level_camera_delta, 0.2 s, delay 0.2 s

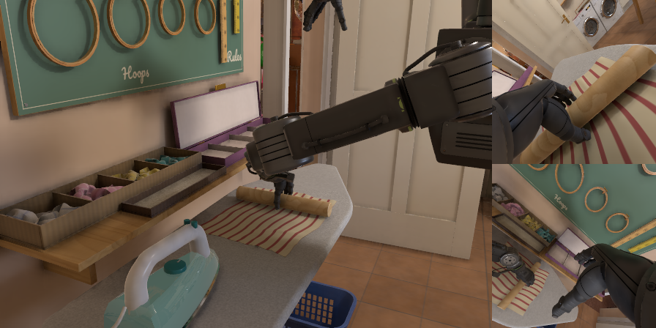R 198 -4 1124, 0 100 0, -87 0 50, 81, tips 13 -10 103, 18 89 104, 3 89 105, -11 90 102, -24 88 86. L 103 463 1120, 3 99 15, -50 15 -86, 57, tips 12 -5 105, 18 -74 106, 3 -74 105, -10 -75 102, -23 -75 91. Base. Camera 1366, 0 30 95, 100 0 0

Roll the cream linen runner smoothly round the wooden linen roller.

R500500500500500500500 L500484500498501499502t500501500i500499500m500499500r500499500l500498500
